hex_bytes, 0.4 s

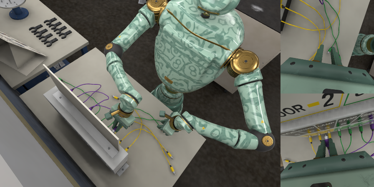R -43 804 256, -29 91 -30, -74 -1 68, 12. L 188 850 297, -33 91 25, 59 0 80, 24. Base. Camera 982, 8 87 49, 100 -9 0

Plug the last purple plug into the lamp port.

81981881A800800800FFF800800800800800800C74800800800
